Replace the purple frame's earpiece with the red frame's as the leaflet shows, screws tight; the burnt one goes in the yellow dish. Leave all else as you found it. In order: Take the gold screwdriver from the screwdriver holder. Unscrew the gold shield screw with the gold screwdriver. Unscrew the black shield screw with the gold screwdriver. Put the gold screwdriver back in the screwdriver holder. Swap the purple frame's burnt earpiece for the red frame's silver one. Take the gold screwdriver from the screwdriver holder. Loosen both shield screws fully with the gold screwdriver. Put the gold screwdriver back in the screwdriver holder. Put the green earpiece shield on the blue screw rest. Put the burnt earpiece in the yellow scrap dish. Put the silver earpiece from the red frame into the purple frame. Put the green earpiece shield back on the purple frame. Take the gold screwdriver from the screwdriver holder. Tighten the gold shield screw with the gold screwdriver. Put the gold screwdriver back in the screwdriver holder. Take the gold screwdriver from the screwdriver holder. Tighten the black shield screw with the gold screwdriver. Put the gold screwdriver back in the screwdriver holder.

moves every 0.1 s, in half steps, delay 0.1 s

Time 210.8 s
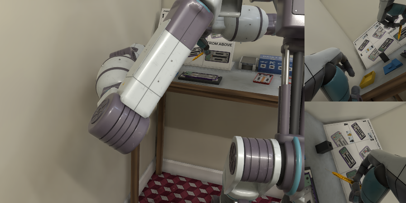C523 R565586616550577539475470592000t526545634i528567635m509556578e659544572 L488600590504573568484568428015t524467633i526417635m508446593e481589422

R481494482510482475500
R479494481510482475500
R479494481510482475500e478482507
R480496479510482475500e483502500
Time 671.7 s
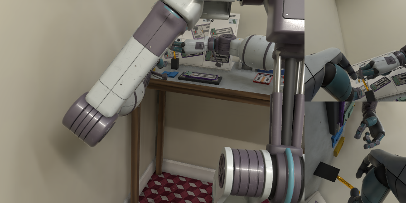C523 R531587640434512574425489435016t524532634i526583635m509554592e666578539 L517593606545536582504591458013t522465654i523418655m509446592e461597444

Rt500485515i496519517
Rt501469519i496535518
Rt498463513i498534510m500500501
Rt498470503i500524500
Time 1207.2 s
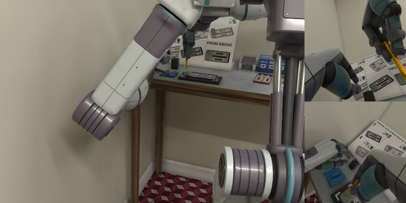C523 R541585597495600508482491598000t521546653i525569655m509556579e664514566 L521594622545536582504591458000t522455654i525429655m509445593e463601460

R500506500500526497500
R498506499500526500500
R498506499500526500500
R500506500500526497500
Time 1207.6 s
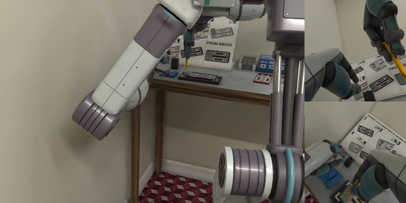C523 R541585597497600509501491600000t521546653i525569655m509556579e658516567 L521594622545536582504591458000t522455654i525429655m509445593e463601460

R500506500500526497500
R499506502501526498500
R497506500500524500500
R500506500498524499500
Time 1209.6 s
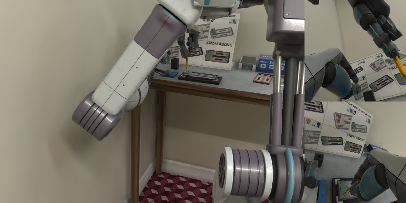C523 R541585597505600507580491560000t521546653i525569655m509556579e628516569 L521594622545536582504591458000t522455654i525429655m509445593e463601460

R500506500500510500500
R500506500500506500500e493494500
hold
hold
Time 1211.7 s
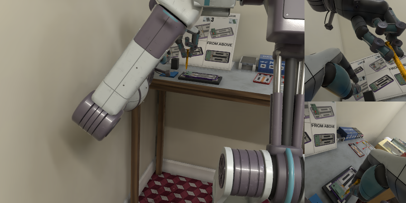C523 R541585597509600502600491498000t521546653i525569655m509556579e611503567 L521594622545536582504591458000t522455654i525429655m509445593e463601460

R500506500498524499500e487502498
R499506502500526500500e485496497
R499506502500526500500
R499506502499526502500e490504498
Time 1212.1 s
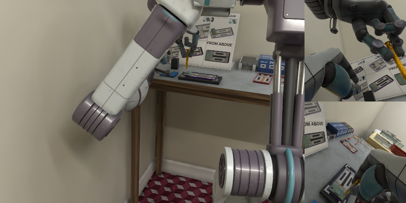C523 R541586597510600501598491482000t521546653i525569655m509556579e609502566 L521594622545536582504591458000t522455654i525429655m509445593e463601460

R500506500497526500500
R500506500498524499500e491504499
R500506500500524500500
R500506500500526500500e498506499
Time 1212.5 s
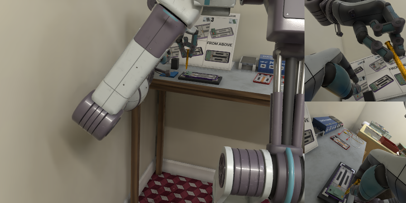C523 R541586597510600499593490464000t521546653i525569655m509556579e607503566 L521594622545536582504591458000t522455654i525429655m509445593e463601460

R500506500499526502500
R499506502499526502500
R500506503500524500500
R502506501498524499500
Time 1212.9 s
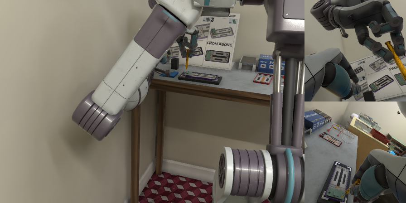C523 R541586597509600497584491447000t521546653i525569655m509556579e607504566 L521594622545536582504591458000t522455654i525429655m509445593e463601460

R500506500498526499500
R499506502499526502500
R499506502499526502500
R502506501500526500500
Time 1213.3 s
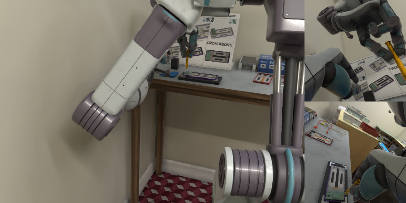C523 R541586597509600495573491432000t521546653i525569655m509556579e607507566 L521594622545536582504591458000t522455654i525429655m509445593e463601460

R502506501500526500500
R502506501500524500500
R502506501499524502500e516530501
R500506500499526502500
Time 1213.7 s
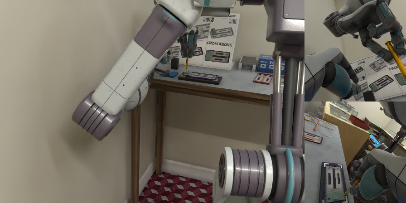C523 R541586597508600494559491420000t521546653i525569655m509556579e609509566 L521594622545536582504591458000t522455654i525429655m509445593e463601460

R502506501500526500500e518526503
R502506501500526500500
R500506500499524502500
R500506500499520502500
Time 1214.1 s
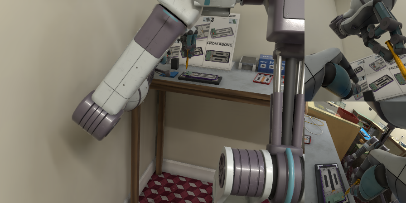C523 R541586597506600493541491409000t521546653i525569655m509556579e614515567 L521594622545536582504591458000t522455654i525429655m509445593e463601460

R500504500500516500500
R500504500500512500500
hold
hold
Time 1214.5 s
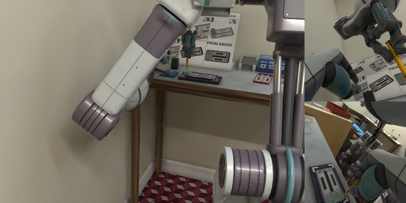C523 R541586597505600492532491406000t521546653i525569655m509556579e615515567 L521594622545536582504591458000t522455654i525429655m509445593e463601460

R500506503499506502500
R502506501499510502500
R503506502500514500500
R502506501500518500500
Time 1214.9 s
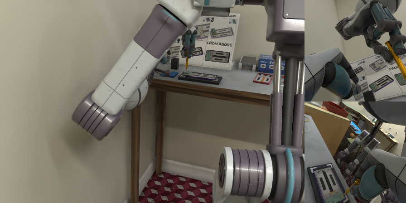C523 R541586597505600492526491404000t521546653i525569655m509556579e617516567 L521594622545536582504591458000t522455654i525429655m509445593e463601460

R502504501500522500500
R502504501500524500500
R502506501499526502500
R500504500499526502500
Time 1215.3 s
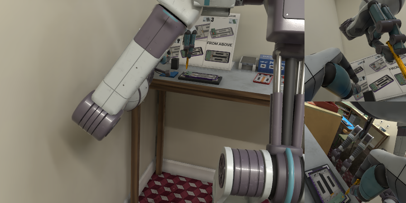C523 R542586597504600492513491401000t521546653i525569655m509556579e621516568 L521594622545536582504591458000t522455654i525429655m509445593e463601460

R502504501500526500500
R500504503500526500500
R500504500499526502500
R502504501499526502500
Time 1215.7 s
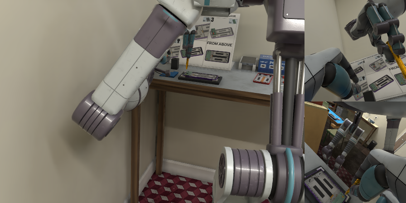C523 R542586597502600491494491401000t521546653i525569655m509556579e626518568 L521594622545536582504591458000t522455654i525429655m509445593e463601460

R502504501499526502500
R502506501499526502500
R502504501499526502500
R502504501500526500500
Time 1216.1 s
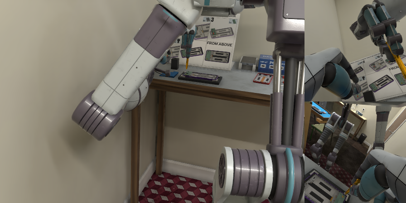C523 R542586597500600490475491404000t521546653i525569655m509556579e633519569 L521594622545536582504591458000t522455654i525429655m509445593e463601460

R503506500500524500500
R501506498499524502500
R500504500499526502500
R502504501500526500500
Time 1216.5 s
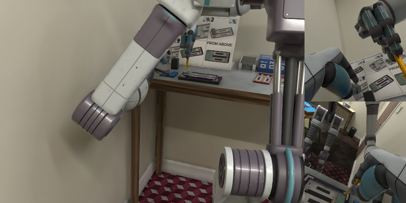C523 R542586597499600490458491410000t521546653i525569655m509556579e640520569 L521594622545536582504591458000t522455654i525429655m509445593e463601460

R502504501502526501500
R502504501500526503500
R502504501499526502500
R502504501499526502500
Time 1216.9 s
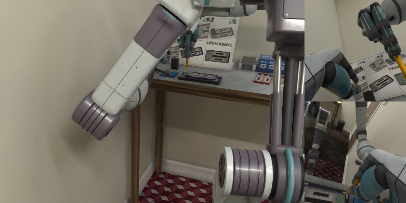C523 R542586597497600491441491420000t521546653i525569655m509556579e648520568 L521594622545536582504591458000t522455654i525429655m509445593e463601460

R502504501500526500500
R503504500500526500500
R502504501502526501500
R500504500500524503500
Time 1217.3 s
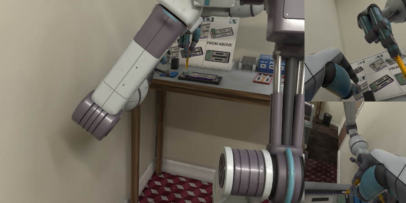C523 R542586597496600491427491432000t521546653i525569655m509556579e655520567 L521594622545536582504591458000t522455654i525429655m509445593e463601460

R500504500499524502500t505517494
R502504501500526500500
R502504501502526501500
R501504498500526503500
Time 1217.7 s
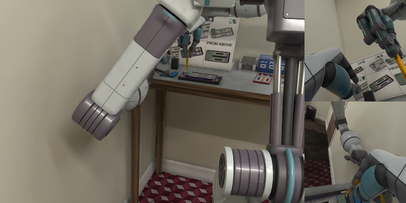C523 R542586597494600492416491447000t522546653i525569655m509556579e661519566 L521594622545536582504591458000t522455654i525429655m509445593e463601460

R501504498499526502500e529486493
R503504502500526500500
R502504501500526500500
R500504500500524500500
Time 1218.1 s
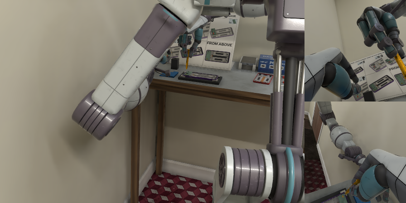C523 R542586597492600494407491464000t522546653i525569655m509556579e667515565 L521594622545536582504591458000t522455654i525429655m509445593e463601460

R500504500502522501500
R500504500502520501500
R502504501500516500500
R500504503500512500500
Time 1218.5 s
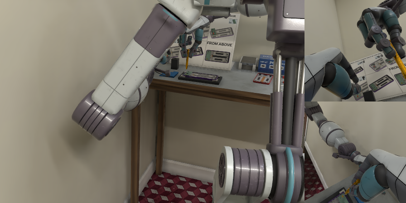C523 R542586597492600495402491480000t522546653i525569655m509556579e671511564 L521594622545536582504591458000t522455654i525429655m509445593e463601460

hold
hold
hold
R500500500
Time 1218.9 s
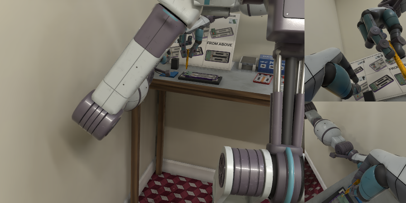C523 R542586598491600496402491485000t522546653i525569655m509556579e672510564 L521594622545536582504591458000t522455654i525429655m509445593e463601460

R500496500
R500494500500492500500
R498494499500482500500
R498496499500470500500
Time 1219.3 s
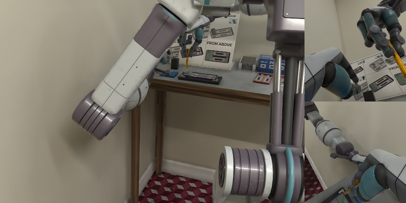C523 R542585598491600496402491481000t522546653i525569655m509556579e672510564 L521594622545536582504591458000t522455654i525429655m509445593e463601460

R500498500500460500500
R499498502500448500500
R497500500500438500500
R497500500498426499500
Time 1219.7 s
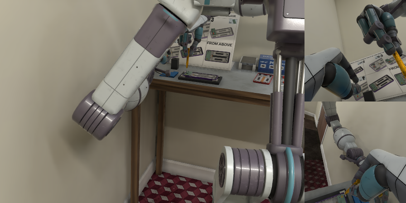C523 R542584598492599494414490450000t522546653i525569655m509556579e665516565 L521594622545536582504591458000t522455654i525429655m509445593e463601460

R497500500500416497500
R494500501500412497500
R496500499500412497500
R497500498501412496500
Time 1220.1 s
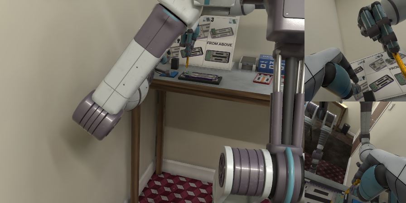C523 R542584598497599490458490410000t522546653i525569655m509556579e644519568 L521594622545536582504591458000t522455654i525429655m509445593e463601460

R497498500502412497500t503517494
R497498500502412497500
R497500498502412497500
R497500498502412497500e421462491
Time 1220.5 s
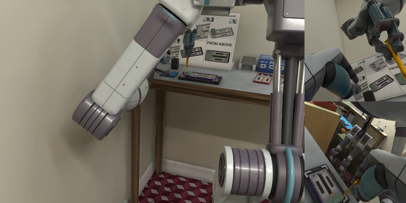C523 R541584597503600491529490405000t522546653i525569655m509556579e617515567 L521594622545536582504591458000t522455654i525429655m509445593e463601460

R498498499503412495500e432438492
R500498500503412495500e447432492
R501496498502412497500
R501498498501412498500
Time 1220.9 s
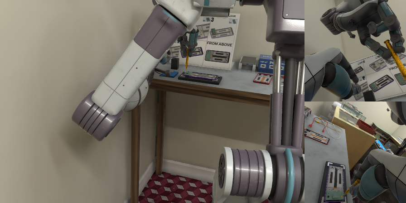C523 R541585597508600495576491435000t522546653i525569655m509556579e608506566 L521594622545536582504591458000t522455654i525429655m509445593e463602460

R503498500503412500500e509476501
R501500498503412500500e527496507
R501498498503412500500e542510510
R501500498503412500500e555522512
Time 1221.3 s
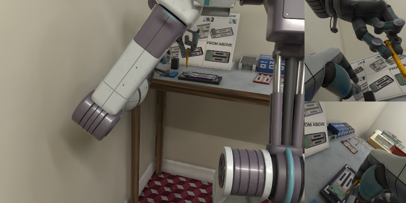C523 R542584597509600501599491494000t522546653i525569655m509556579e610501566 L521594622545536582504591458000t522455654i525429655m509445593e463601460

R502498501503412500500e568528511
R501502498502412501500e578544511
R501500498502412501500e588554507
R503500500502412501500e597560502
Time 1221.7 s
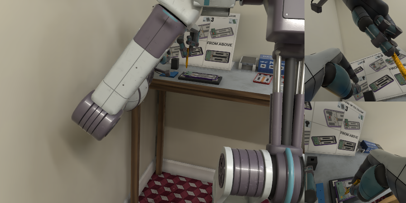C523 R541584597506600506582491556000t522546653i525569655m509556579e623507569 L521594622545536582504591458000t522455654i525429655m509445593e463601460

R503500500503414502500e602544498
R503500500502414504500e603506499
R503500500500412503500
R503498500500412503500e606470491
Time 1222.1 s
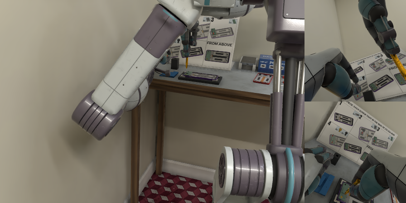C523 R542585597502600508532492594000t522546653i525569655m509556579e643515569 L521595622545536582504591458000t522455654i525429655m509445593e463601460

R502496501502412504500e612490483
R503500500499410504500
R504500501499412504500
R500496503499420504500t502517494
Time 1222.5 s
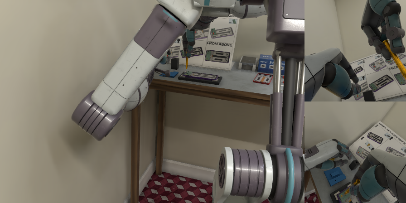C523 R542585597497600508468492594000t522546653i525569655m509556579e664510566 L521594622545536582504591458000t522455654i525429655m509445593e463601460

R500498500498430506500
R500496500498442506500
R502498501498452503500
R502500501498464503500
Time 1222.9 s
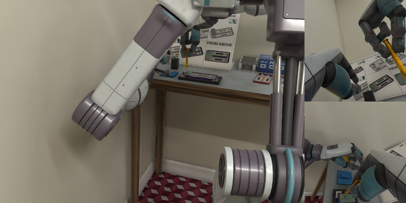C523 R542584597492600505428491569000t522546653i525569655m509556579e676504563 L521594622545536582504591458000t522455654i525429655m509445593e463601460

R500498503499476504500
R500500500499490502500
R500500500500502500500
R500502500499508502500
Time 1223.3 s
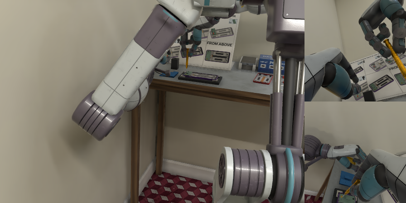C523 R542584598491600503419491558000t522546653i525569655m509556579e677500563 L521594622545536582504591458000t522455654i525429655m509445593e463601460

R500504500499508502500
hold
hold
hold
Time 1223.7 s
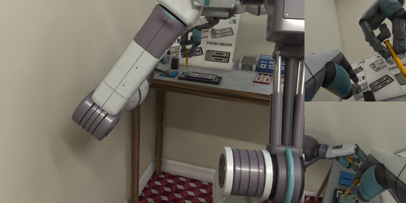C523 R542585598491599503422491562000t522546653i525569655m509556579e677502563 L521594622545536582504591458000t522455654i525429655m509445593e463601460

hold
R500502497
hold
R500502500
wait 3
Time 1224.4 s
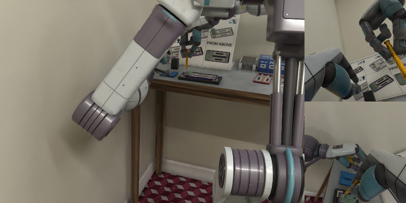C523 R542585597491599503422491562000t522546653i525569655m509556579e677502563 L521594622545536582504591458000t522455654i525429655m509445593e463601460

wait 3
R500502500
R500504500
hold
R501504498
hold
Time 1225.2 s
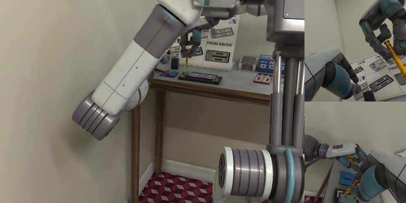C523 R542585597490599503422490562000t522546653i525569655m509556579e677503563 L521594622545536582504591458000t522455654i525429655m509445593e463601460

R500504500
hold
hold
R500504500501504498500
R500504500500510500500
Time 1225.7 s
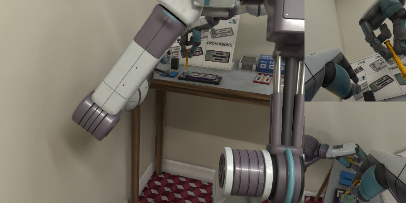C523 R542585597491599504423490563000t522546653i525569655m509556579e677503563 L521594622545536582504591458000t522455654i525429655m509445593e463601460

R500504500500514500500
R500504500500518500500
R499504502500522500500
R499504502500524500500
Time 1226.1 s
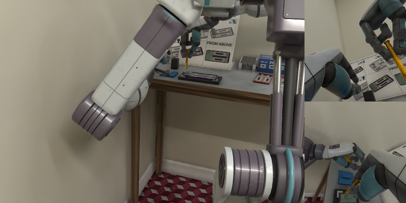C523 R541585597491599504430490571000t522546653i525569655m509556579e677505563 L521594622545536582504591458000t522455654i525429655m509445593e463601460

R498504499500526497500
R500504497500526497500
R500506500501524498500
R502506501501524498500
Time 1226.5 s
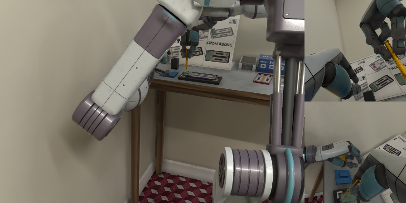C523 R541585597492600506444491582000t522546653i525569655m509556579e674509564 L521594622545536582504591458000t522455654i525429655m509445593e463601460

R500506500500526500500
R498506499500526500500
R500504500501526498500i503481492
R500504500501526498500e473502508
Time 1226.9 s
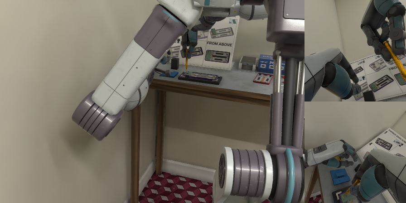C523 R541585597493600507460491591000t522546653i525569655m509556579e671512564 L521594622545536582504591458000t522455654i525429655m509445593e463601460

R500504500500526497500
R500504500500526497500
R500504500500524500500
R498506499500524500500
